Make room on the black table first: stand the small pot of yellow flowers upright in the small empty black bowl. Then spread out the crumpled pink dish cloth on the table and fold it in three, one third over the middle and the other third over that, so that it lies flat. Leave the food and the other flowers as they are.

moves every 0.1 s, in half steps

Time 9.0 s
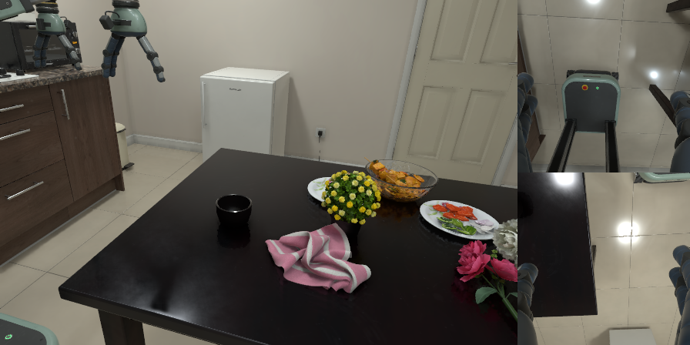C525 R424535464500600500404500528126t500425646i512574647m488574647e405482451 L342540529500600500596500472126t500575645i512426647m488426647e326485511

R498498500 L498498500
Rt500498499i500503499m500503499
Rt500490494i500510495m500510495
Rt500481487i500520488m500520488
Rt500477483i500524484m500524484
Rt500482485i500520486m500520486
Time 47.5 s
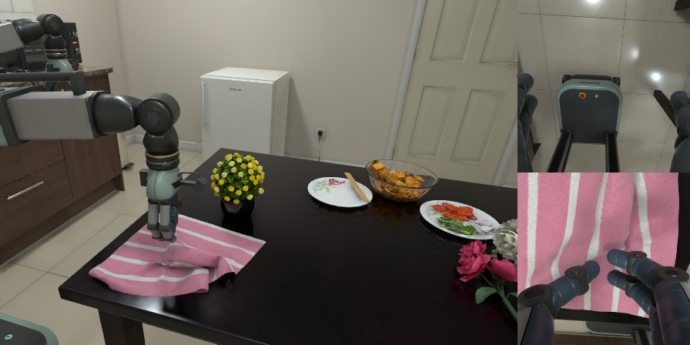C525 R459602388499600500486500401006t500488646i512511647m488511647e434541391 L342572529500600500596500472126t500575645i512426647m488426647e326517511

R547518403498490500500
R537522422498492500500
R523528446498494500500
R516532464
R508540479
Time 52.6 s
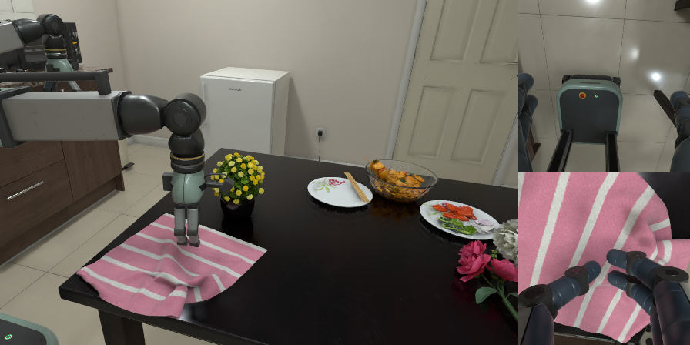C525 R471600384500600500501500400005t500488645i512511647m488511646e446540387 L342572529500600500596500472126t500575645i512426647m488426647e326517511

R520510445500456500500
R519508447500454498500
R519508447500456498500
R519508449500456500500
R516514454500460500500
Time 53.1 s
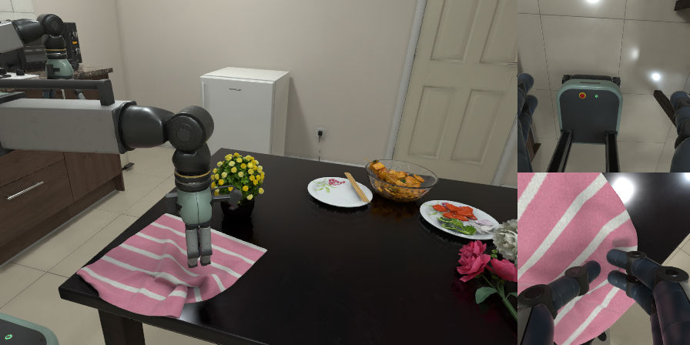C525 R476603373500600500534500406005t500488645i512511647m488511646e450542377 L342572529500600500596500472126t500575645i512426647m488426647e326517511

R512518464500466500500
R507526477500478500500
R505532485500488500500
R504538493
R501542496
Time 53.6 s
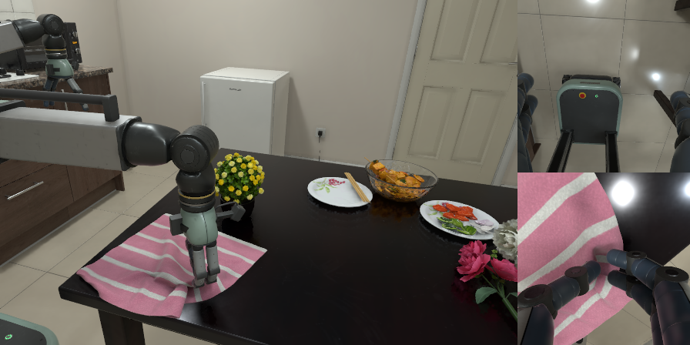C525 R477609368499600500546501411005t500488645i512511647m488511646e453547373 L342572529500600500596500472126t500575645i512426647m488426647e326517511

R500544498
R500540500500498498500
R504524501500492498500
R508510502500486500500
R512504502500482500500t500499500
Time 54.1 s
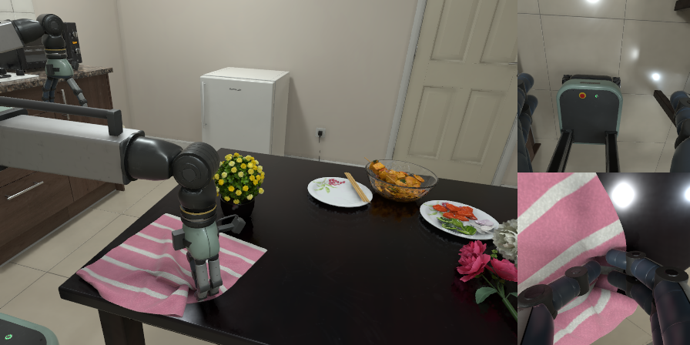C525 R478615368500600501550501414005t500489645i512510646m488511646e453553372 L342572529500600500596500472126t500575645i512426647m488426647e326517511

R516504503500478500500
R518502504500478500500i500501500
R518502504500478500500t500499501m500501501
R514502503500484500500i500502501
Rt500499501i500502501
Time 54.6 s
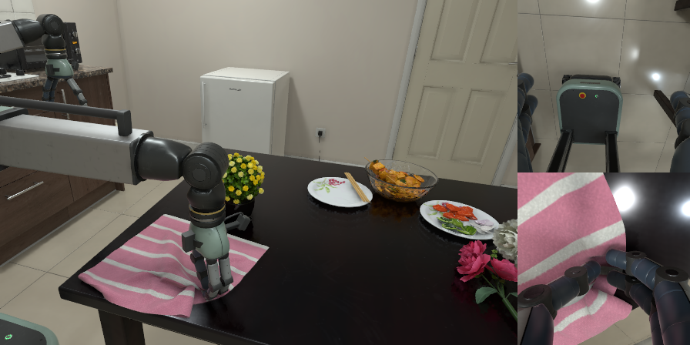C525 R481615368500600501562501422005t500488645i512510646m488510646e457553372 L342572529500600500596500472126t500575645i512426647m488426647e326517511

Ri500502501m500502501
hold
hold
R505506503498492500500
R512508502498484500500t500498501
R518508504498478500500i500502501m500503501
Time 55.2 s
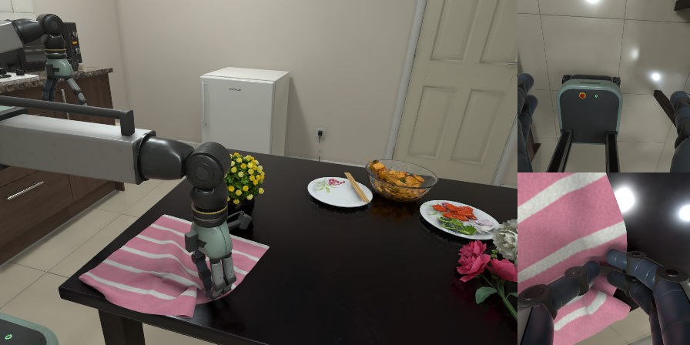C525 R483615369500600500567500425005t500488645i512511646m488510646e458553373 L342572529500600500596500472126t500575645i512426647m488426647e326517511

R520508504498476500500
R520508504500476498500
R520510504500476498500
R522510504500476500500
R523510507500476500500
